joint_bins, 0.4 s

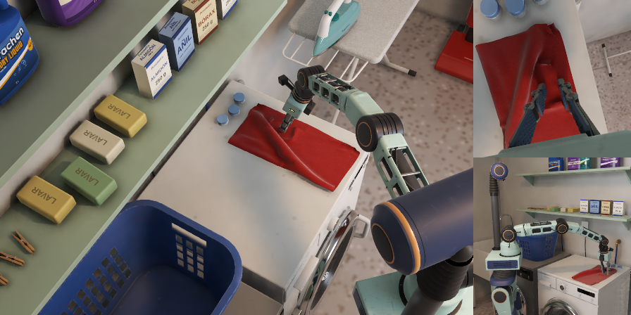R joints -2 78 15 40 -6 51 -38, 759 144 875, 18 20 -96, 70 -71 -2, 29. Torso joints 458. Camera -382 515 2478, 55 -9 -83, -23 -97 -4

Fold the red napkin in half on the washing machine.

128 127 128 129 128 128 128 53 128
